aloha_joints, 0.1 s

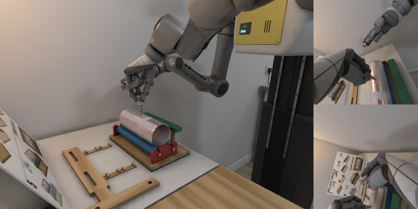R joints -8 16 -14 131 24 -50 108, 545 -163 210, 47 88 -5, 73 -42 -53, 3, tips 17 40 134, 26 60 135, 6 59 135, -11 46 60. L joints 73 40 -95 125 28 -58 73, 518 -37 182, 4 2 -100, -69 73 -2, 2, tips 17 -41 133, 26 -57 135, 6 -59 136, -11 -47 60. Torso joints 822. Base. Camera 633 617 351, -25 -93 -28, -97 26 1
[1.274, 0.704, -1.658, 2.177, 0.484, -1.010, 1.267, 0.01, 0.017, -0.041, 0.133, 0.026, -0.057, 0.135, 0.006, -0.059, 0.136, -0.011, -0.047, 0.060, -0.138, 0.286, -0.244, 2.294, 0.419, -0.877, 1.877, 0.03, 0.017, 0.040, 0.134, 0.026, 0.060, 0.135, 0.006, 0.059, 0.135, -0.011, 0.046, 0.060, 0.822, 0.000, 0.000, 0.000]

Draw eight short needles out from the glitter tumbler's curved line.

[1.275, 0.704, -1.656, 2.178, 0.485, -1.011, 1.267, 0.00, 0.018, -0.049, 0.130, 0.025, -0.053, 0.133, 0.006, -0.053, 0.133, -0.011, -0.047, 0.060, -0.138, 0.286, -0.244, 2.294, 0.419, -0.877, 1.877, 0.00, 0.013, 0.048, 0.132, 0.025, 0.058, 0.135, 0.006, 0.052, 0.131, -0.011, 0.046, 0.060, 0.822, 0.000, 0.000, 0.000]
